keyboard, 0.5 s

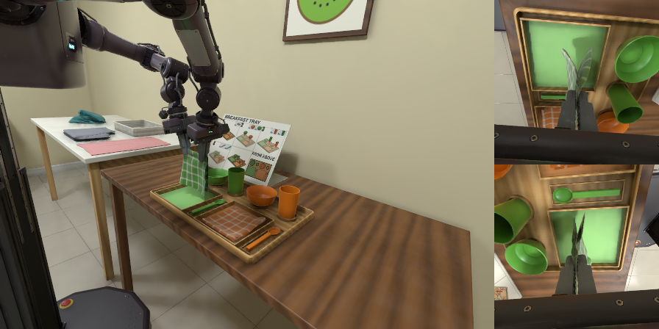R -134 237 767, -12 97 23, -66 10 -75, 3. L -203 236 830, 25 96 -10, 66 -9 75, 3. Base. Camera 415, 2 31 95, 100 -7 0

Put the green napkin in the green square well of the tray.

R> d17 f15 w43 i7 q1 l7 z2 L> d17 f16 w44 i7 q1 l7 z3
